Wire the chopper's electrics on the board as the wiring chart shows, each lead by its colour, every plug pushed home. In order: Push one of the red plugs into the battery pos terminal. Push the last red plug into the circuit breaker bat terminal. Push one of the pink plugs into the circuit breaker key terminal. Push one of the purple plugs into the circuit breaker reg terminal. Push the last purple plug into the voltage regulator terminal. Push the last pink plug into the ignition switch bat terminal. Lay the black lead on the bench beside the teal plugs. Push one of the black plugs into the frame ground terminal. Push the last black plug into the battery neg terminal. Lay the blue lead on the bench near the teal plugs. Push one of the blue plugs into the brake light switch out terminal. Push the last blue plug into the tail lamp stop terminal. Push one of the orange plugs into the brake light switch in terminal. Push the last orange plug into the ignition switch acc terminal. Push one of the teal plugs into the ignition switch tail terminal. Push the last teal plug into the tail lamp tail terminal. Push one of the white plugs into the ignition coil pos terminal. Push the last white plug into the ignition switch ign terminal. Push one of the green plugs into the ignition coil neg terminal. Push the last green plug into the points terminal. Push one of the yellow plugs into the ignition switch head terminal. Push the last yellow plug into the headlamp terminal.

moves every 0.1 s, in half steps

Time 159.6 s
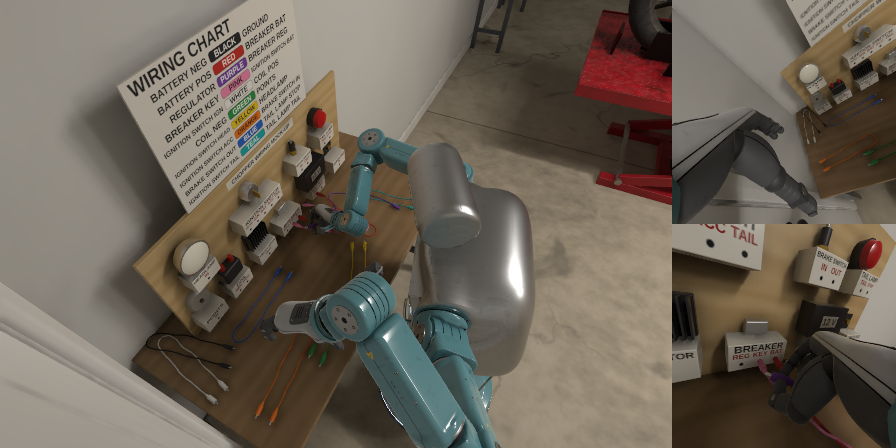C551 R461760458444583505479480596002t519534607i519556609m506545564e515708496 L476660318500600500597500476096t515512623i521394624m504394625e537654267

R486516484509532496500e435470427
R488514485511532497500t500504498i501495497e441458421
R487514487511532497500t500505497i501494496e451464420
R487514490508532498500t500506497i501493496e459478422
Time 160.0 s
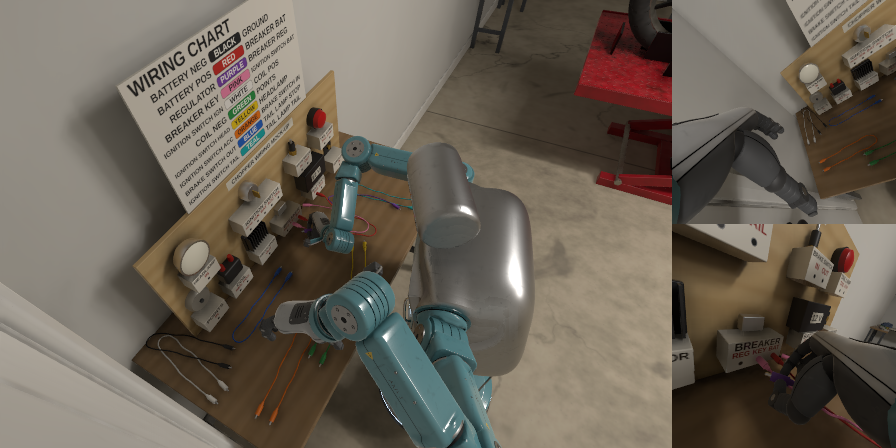C551 R458763456449583524502473596001t519534607i519556608m506545564e503701480 L476660318500600500597500476096t515512623i521394624m504394625e537654267

R487516490508532498500m500500499e467488428
R486516492509532496500e472496431
R485512490509532496500t500505497i500494497e477502431
R485512490508532498500i500495497e481508432
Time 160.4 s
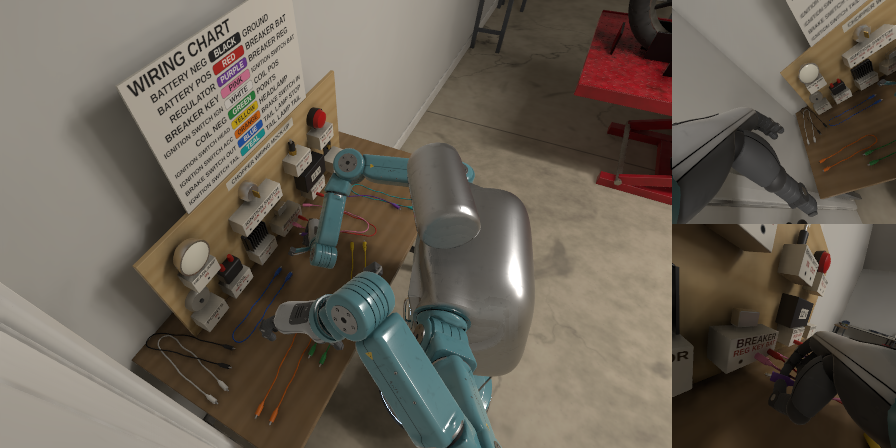C551 R456766455459581541524466591001t519534607i519555608m506545563e496700465 L476660318500600500597500476096t515512623i521394624m504394625e536654267

R481510493508532498500t500503498i501496498e486510432
R480506495508530498500i501495498m500500501e491514435
R477504500508526498500t500504498i501494497
R474504505506520499500t500505497
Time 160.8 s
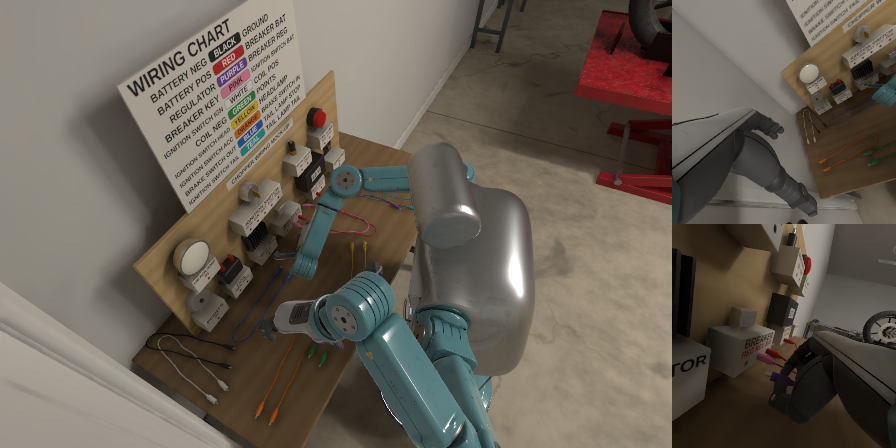C551 R452767454469579553541461582001t519534607i519556609m506545563e494703452 L476660318500600500597500476096t515512623i521394624m504394625e537654266

R470504514503510499500t500506497i501493496m500500499
R473500516i502492496
R485498512t500504498i501494497
Rt500503499i501496498
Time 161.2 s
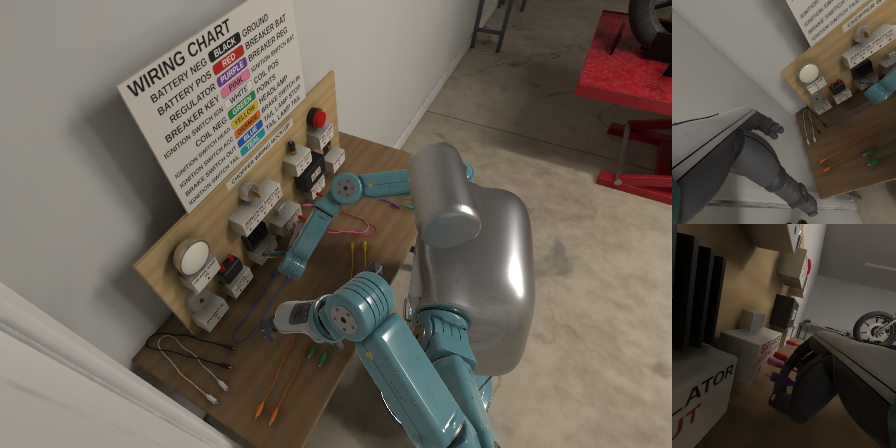C551 R447768457473578556546459579001t518534607i519555609m506545563e494706449 L476660318500600500597500476096t515512623i521394624m504394625e537654266

Rm500500501
Rt500503498m500500502
Rt501505497i501494497
R496498502498502499500m500501500
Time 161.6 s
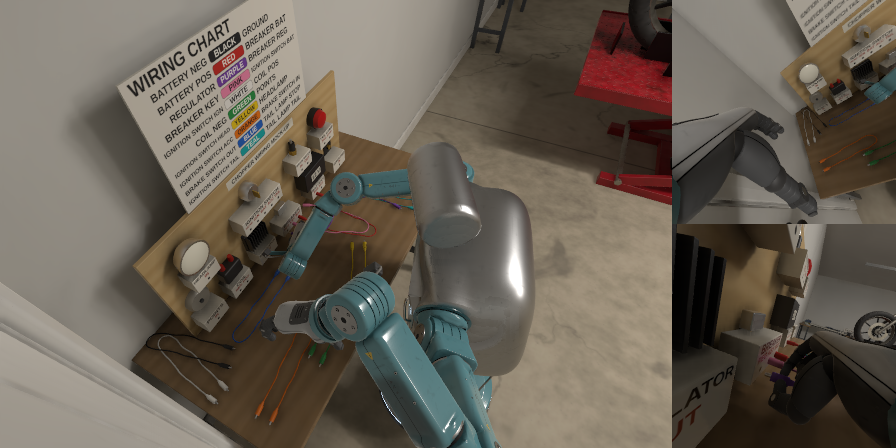C551 R447768457473578556546459579001t519534607i519556609m506545564e494705449 L476660318500600500597500476096t515512623i521394624m504394625e537654266

R493498503498506499500m500500499
R493496500499506497500m500500499
R493496500499504497500
R492498502e498510499
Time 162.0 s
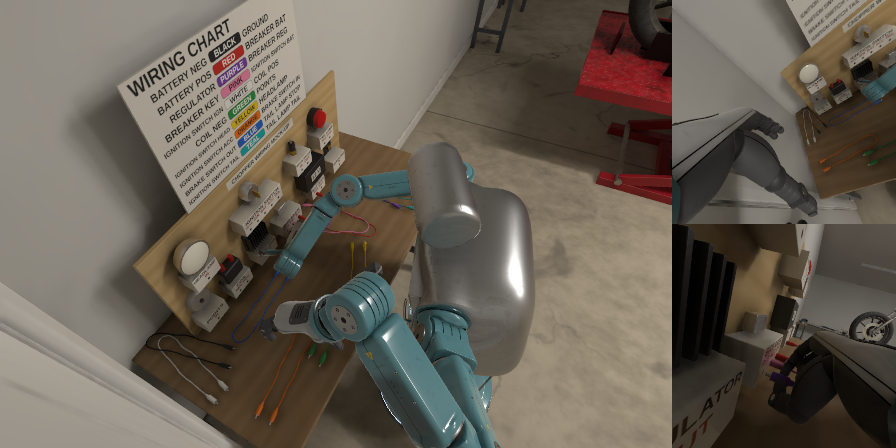C551 R445767458476579556548459577001t519534607i519555609m506545563e494706447 L476660318500600500597500476096t515512623i521394624m504394625e537654266

R492500505
R493500507
R494496506
Rt501506497i501493496
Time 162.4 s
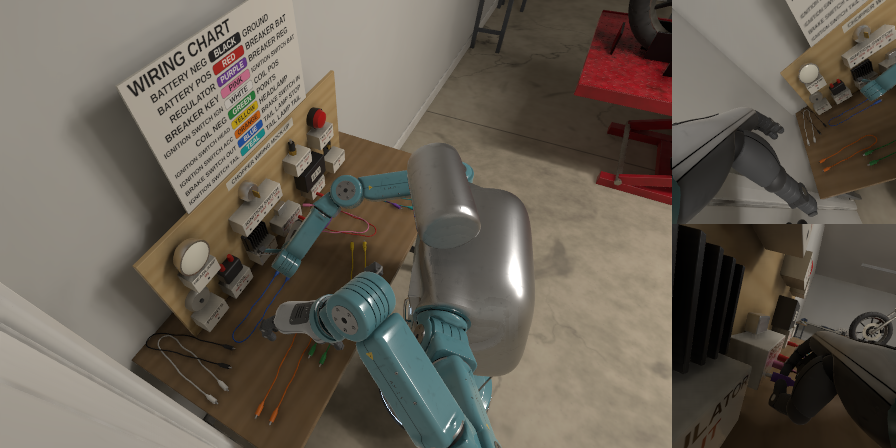C551 R444767458477579556548459578001t518534607i519556609m506545563e494707448 L476660318500600500597500476096t515512623i521394624m504394625e537654267

Rt501507496i501492495
R495500504t502508496i502491495
Rt502509495i502490494
Rt502511495i502488493
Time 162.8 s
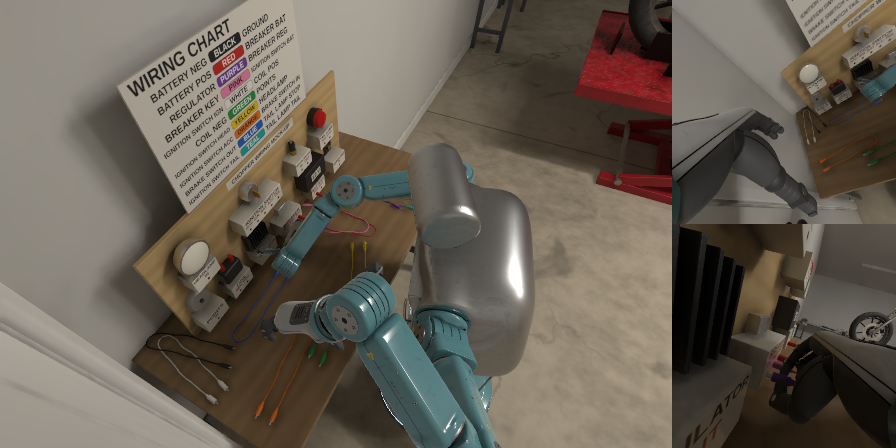C551 R444767458476579556548459578001t518534606i520556608m506545563e494707448 L476660318500600500597500476096t515512623i521394624m504394625e537654267

R495498504500502500500t502511494
hold
hold
hold
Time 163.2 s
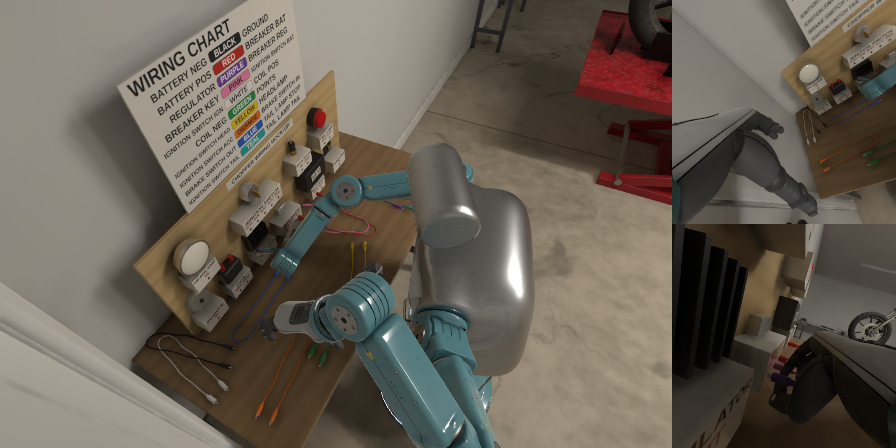C551 R444767459477579556549459577001t518534606i519555609m506545563e494707447 L476660318500600500597500476096t515512623i521394624m504394625e537654267

R496500502t502515492i503484489
R493498503t502516491e502508501
R490498505i503483488
R489498507
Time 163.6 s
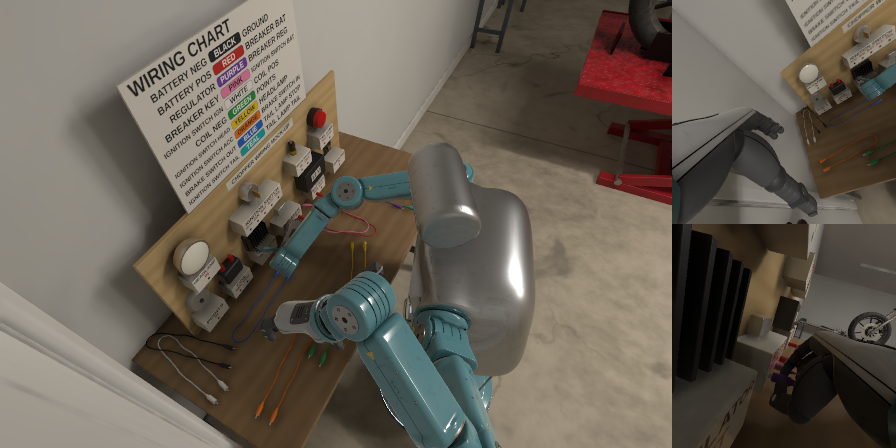C551 R443767459477579556549459577001t518534606i519556609m506545563e495708447 L476660318500600500597500476096t515512623i521394624m504394625e537654267

R487498506
R486498508
Re502508501
hold
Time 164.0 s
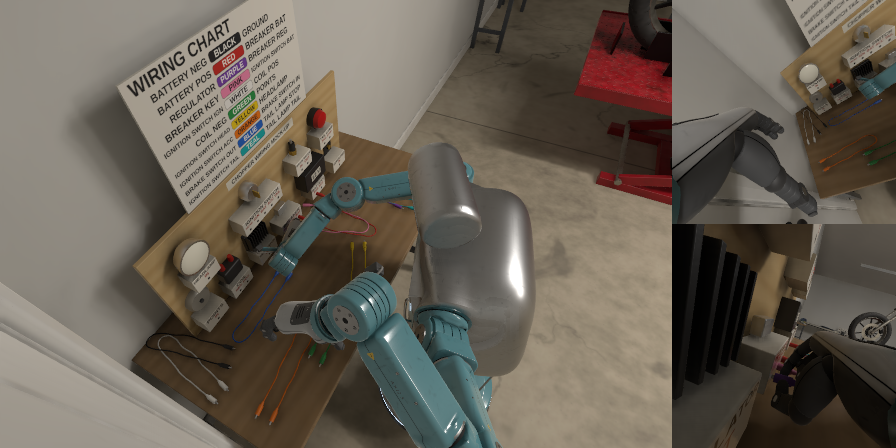C551 R443767459477579556549459577001t516535606i519556609m506545563e495709447 L476660318500600500597500476096t515512623i521394624m504394625e537654267

hold
hold
R489498507t506519489i504480485
R487498506i504480484
R484500507
